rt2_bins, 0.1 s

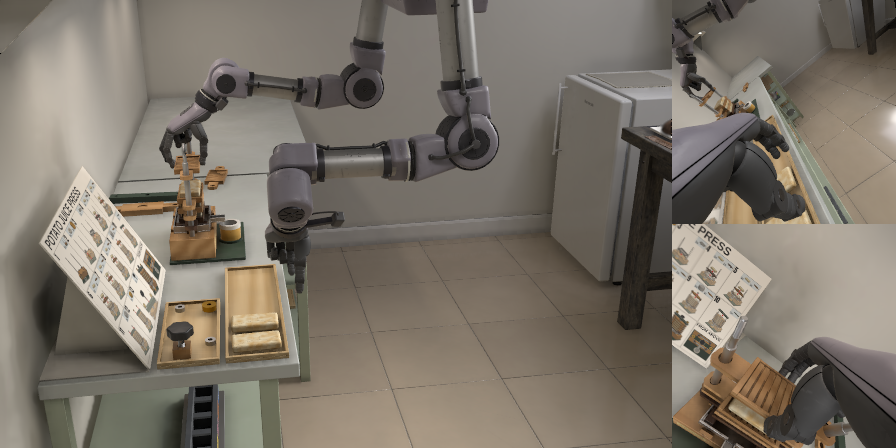R 500 -280 219, 0 1 -100, 100 -1 0, 52, tips 15 12 124, 23 80 125, 5 80 125, -12 43 56, -28 40 51. L 291 219 133, 0 0 -100, 3 100 0, 59, tips 15 -10 124, 24 -84 125, 5 -84 125, -11 -40 66, -27 -38 59. Base. Camera 408 1504 757, -14 -92 -37, -99 15 -2

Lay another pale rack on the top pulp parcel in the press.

0 128 128 119 128 128 128 156 128 128 128 128 128 128 128 128 128 128 128 128 128 128 128 128 128 128 128 128 128 97 128 128 128 128 128 128 128 128 128 128 128 128 128 128 128 128 128 128
